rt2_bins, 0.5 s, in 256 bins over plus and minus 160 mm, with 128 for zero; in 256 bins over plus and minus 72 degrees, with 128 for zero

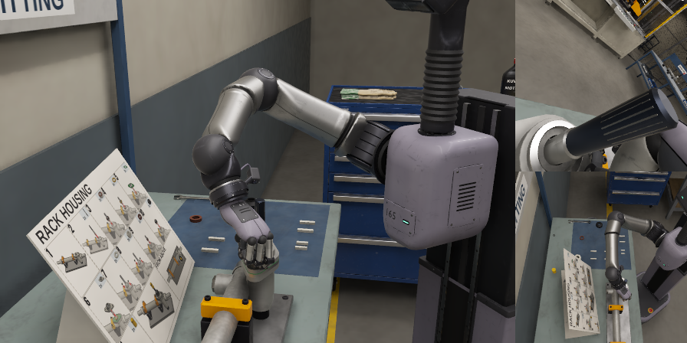R 443 30 136, 0 0 -100, -22 98 0, 0, tips 13 28 89, 16 44 91, 5 37 53, -8 35 47. Base. Camera 783 759 572, -41 -86 -31, -90 43 -1

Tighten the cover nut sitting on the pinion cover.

0 128 128 128 128 128 127 238 126 121 130 127 135 130 128 128 129 128 127 129 128 128 128
